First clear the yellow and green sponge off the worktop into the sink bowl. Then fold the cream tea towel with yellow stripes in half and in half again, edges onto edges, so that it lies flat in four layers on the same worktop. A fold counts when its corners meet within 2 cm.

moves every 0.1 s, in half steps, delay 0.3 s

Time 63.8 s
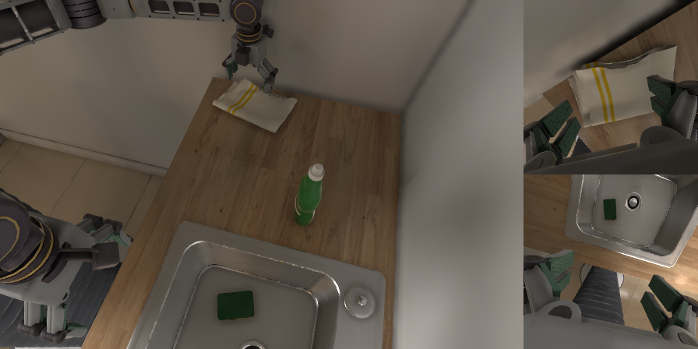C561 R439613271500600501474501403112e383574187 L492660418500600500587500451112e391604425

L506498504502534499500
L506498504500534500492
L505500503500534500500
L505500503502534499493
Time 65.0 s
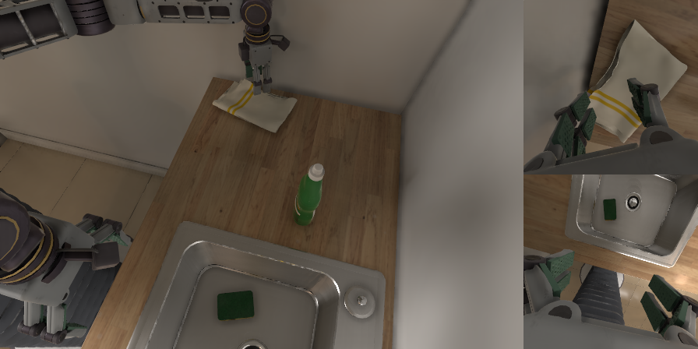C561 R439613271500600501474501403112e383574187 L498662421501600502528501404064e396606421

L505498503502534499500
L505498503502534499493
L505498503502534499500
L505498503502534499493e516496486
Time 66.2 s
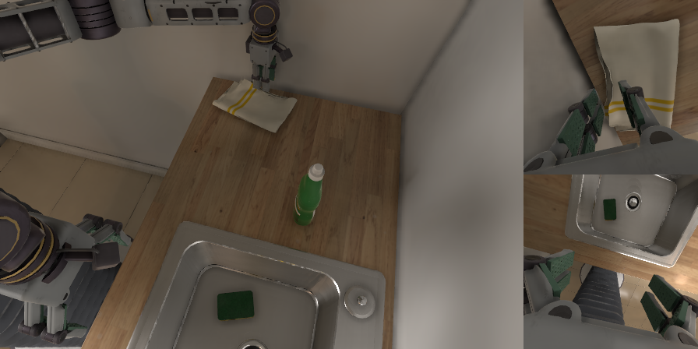C561 R439613271500600501474501403112e383574187 L503664424501600503464503407037e400606417

L513522496500512500500
L513528496500512500500
L508528497
L499526498
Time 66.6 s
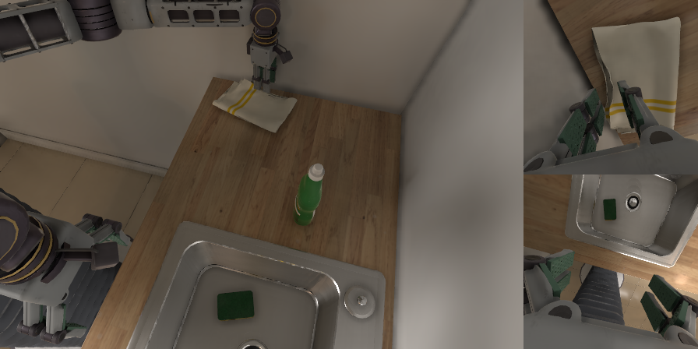C561 R439613271500600501474501403112e383574187 L504667424501600502459503409034e402607415

L495522497501502497490
L494510496
L493500492500500500481
L492496488
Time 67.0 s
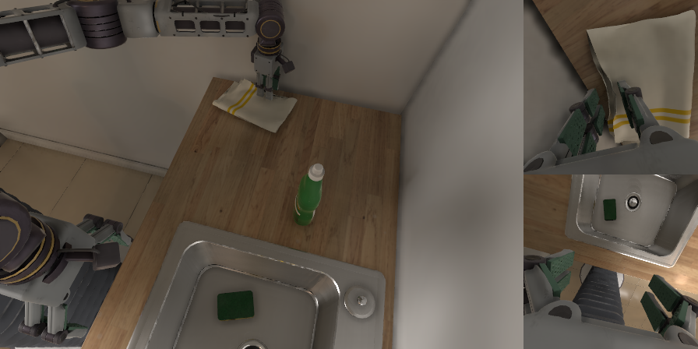C561 R439613271500600501474501403112e383574187 L506673424501600502456503410034e404609413

L492498488500500500475
L492498490
L492496490500500500490
L492496490500500500495
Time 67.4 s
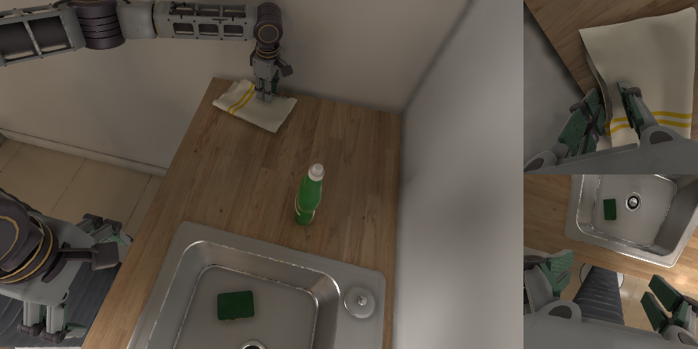C561 R439613271500600501474501403112e383574187 L505674422501600503456503410029e403609413

L492498490500500500495
L494498494500500500495
hold
hold
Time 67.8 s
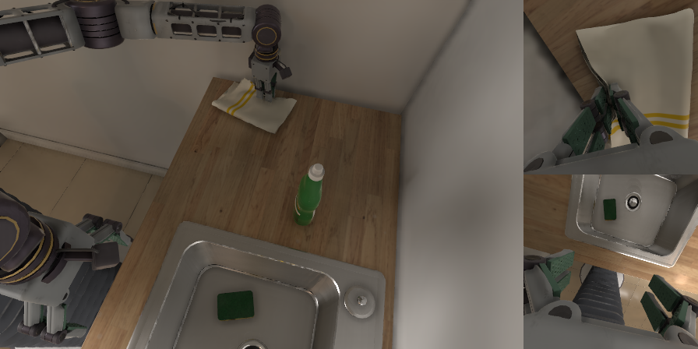C561 R439613271500600501474501403112e383574187 L504675420501600503456503410004e402610414

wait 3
L495490497
L493484498
L489484499
L485488501
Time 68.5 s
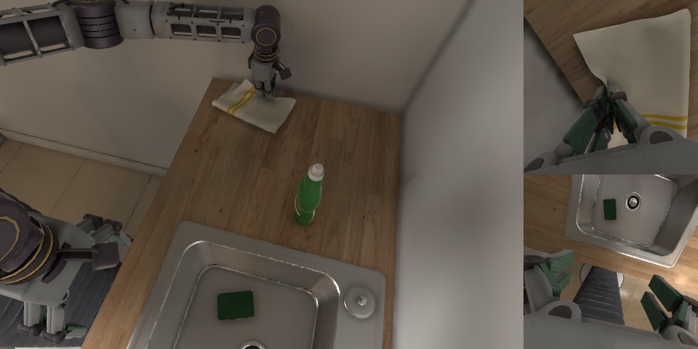C561 R439613271500600501474501403112e383574187 L504674420501600503456503410004e402610415

L484492501
L484496501
hold
hold
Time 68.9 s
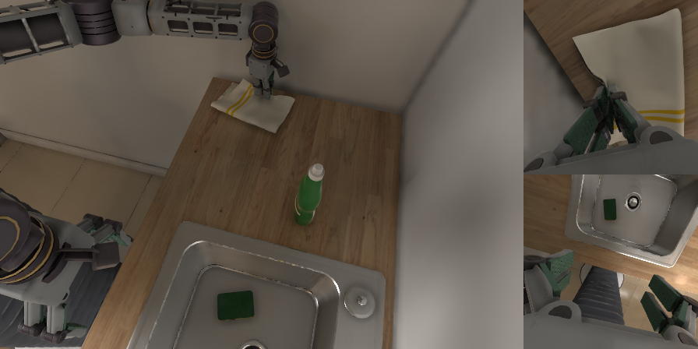C561 R439613271500600501474501403112e383574187 L502673420501600503456503410004e399609417

L497496497
hold
hold
L490496501500496500500
L484496503500494500500
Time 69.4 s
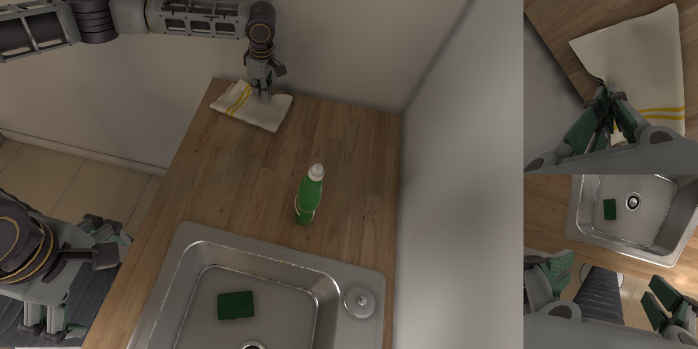C561 R439613271500600501474501403112e383574187 L501673420501600503456503410004e398609418

L482496504499494498500
L484496503499494498500
L488500502500496500500
L494502502500498500511
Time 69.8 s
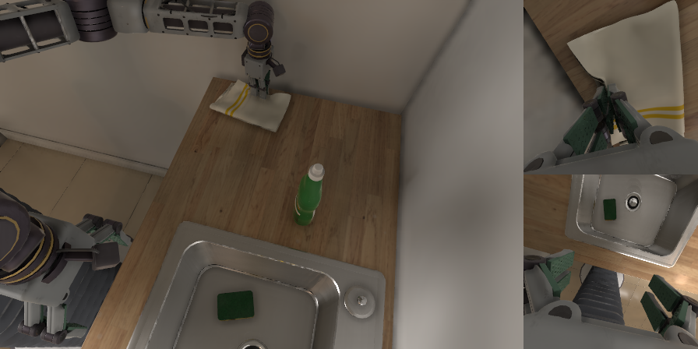C561 R439613271500600501474501403112e383574187 L499673421501600503458503409004e397609419

L500498506
L503494509500500500524
L504492511
L502490512
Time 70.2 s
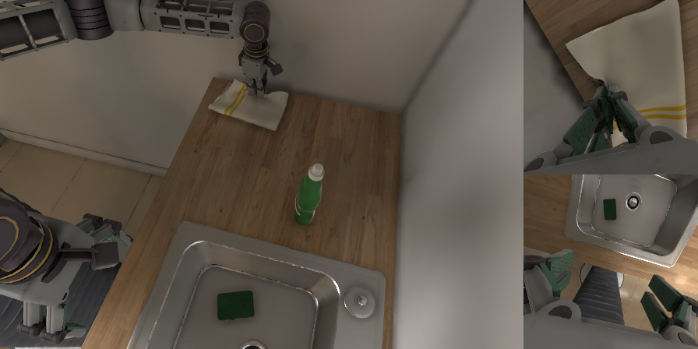C561 R439613271500600501474501403112e383574187 L498674422502600502461503408014e395608421

L500476506
L496458499
L493436492
L492428488e505476503
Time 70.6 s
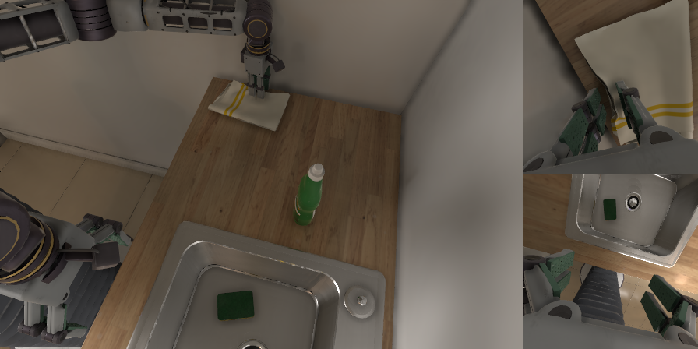C561 R439613271500600501474501403112e383574187 L499672425501600502461503408029e397608420

L493434485e508480499
L494452487
L496474493
hold
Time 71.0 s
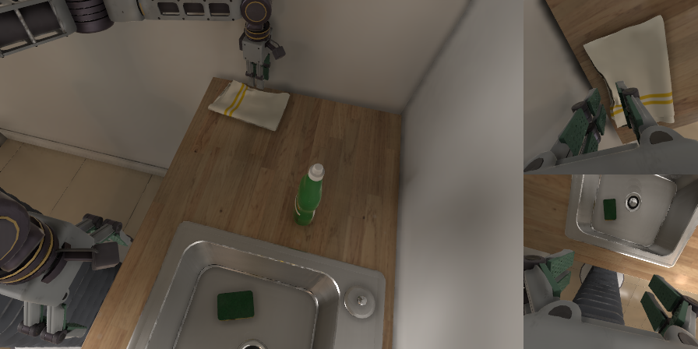C561 R439613271500600501474501403112e383574187 L498660423502600503461503408029e396604421

L497496499
L497496497
hold
hold
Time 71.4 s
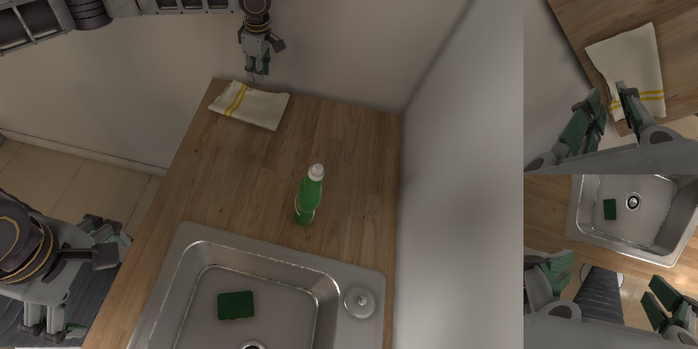C561 R439613271500600501474501403112e383574187 L498656422502600502461503408029e396603422

hold
L495496497
hold
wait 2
L484506508500500500494
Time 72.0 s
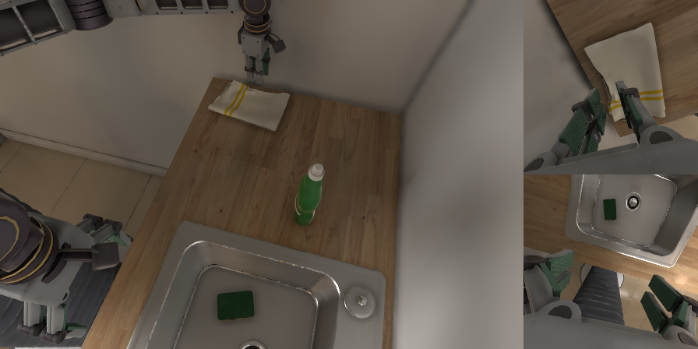C561 R439613271500600501474501403112e383574187 L498656422501600502461503408029e395603422

L466518518502502499481
L447528530
L436536534502502499484
L437538534
L446536529
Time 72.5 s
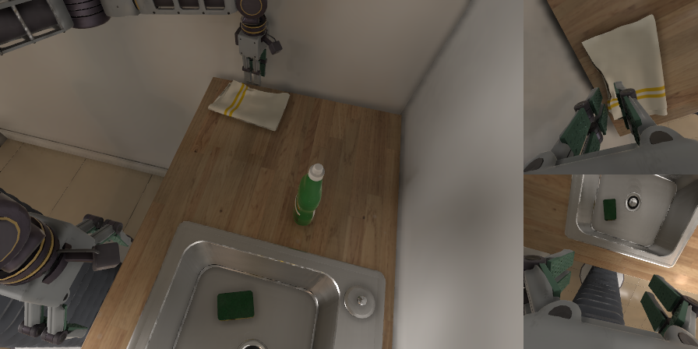C561 R439613271500600501474501403112e383574187 L493659424502600503460504408010e389602427

L466536518
L484536508
L496534499
L497530499
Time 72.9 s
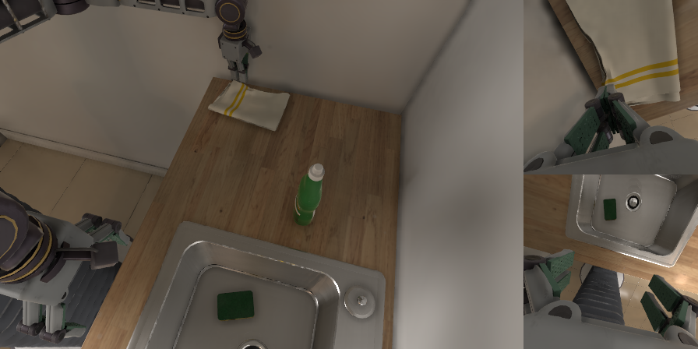C561 R439613271500600501474501403112e383574187 L482667431502600504459505409000e380598432

L497514499
L496498499
L496480499
L501462497
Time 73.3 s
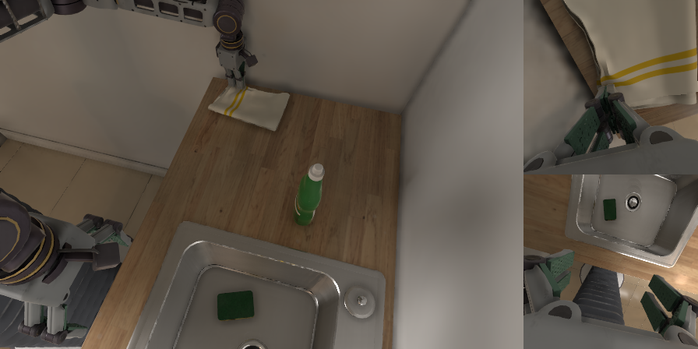C561 R439613271500600501474501403112e383574187 L481675432502600504459504409000e380599433

L525454487
L552462472
L567480461
L568496463
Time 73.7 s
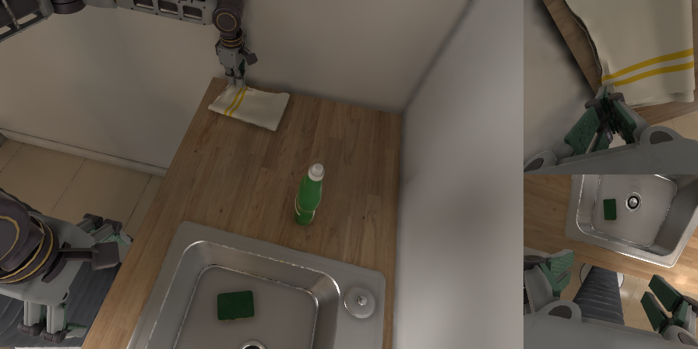C561 R439613271500600501474501403112e383574187 L482670432502600504459504409000e381599432

L548514473
L523526486
L505532496e513512483
L499530498e511506488
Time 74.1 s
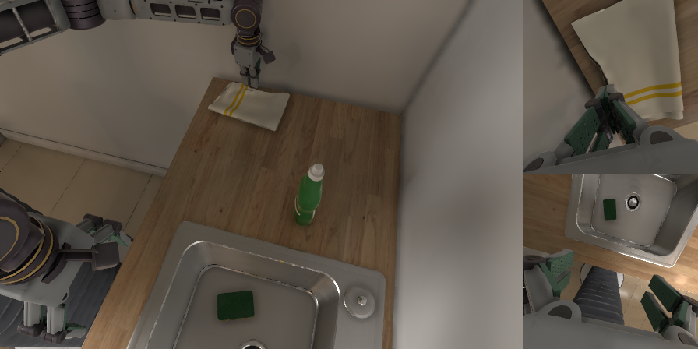C561 R439613271500600501474501403112e383574187 L494668426501600503459504409000e392606424

L497516499
L497500497
L497480497
L501462496
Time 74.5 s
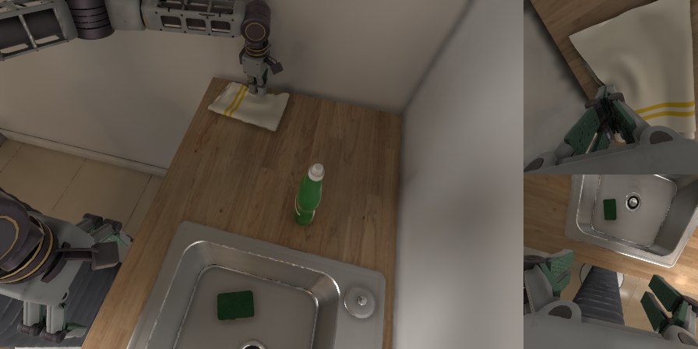C561 R439613271500600501474501403112e383574187 L498675424502600504459504409000e396608421

L523456488
L550464479
L563480473
R499498496 L560492471
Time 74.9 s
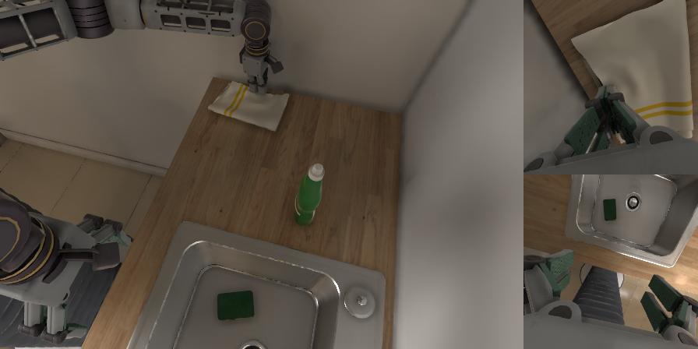C561 R439613271500600501474501403112e383574187 L498672424502600504459504409000e396607421

L547506476
L527520485
L508530493
L499532498
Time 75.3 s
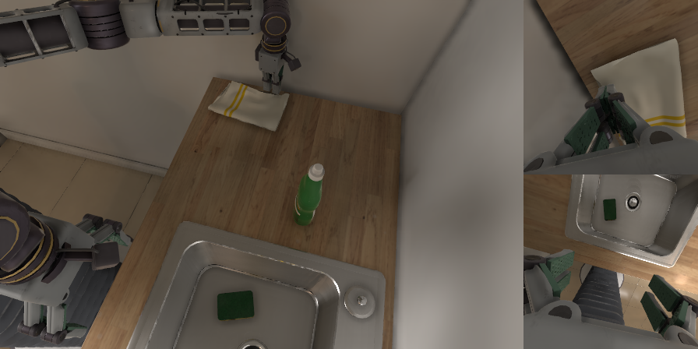C561 R439613270500600501474501403112e383574187 L512668419501600503459503409000e411607404

L497524499501500497500
hold
hold
hold
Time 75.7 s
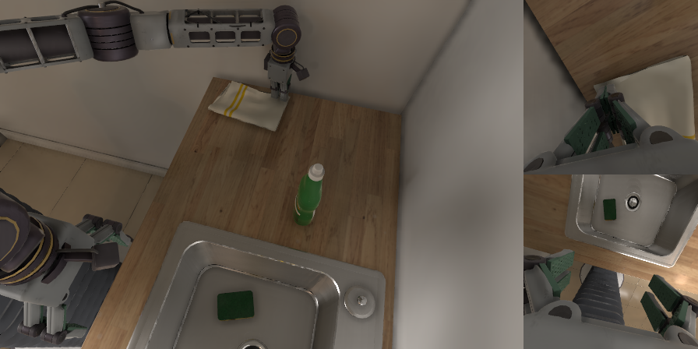C561 R439613271500600501474501403112e383574187 L515675418501600504459504409000e414608400

hold
hold
L494478496
L492456496
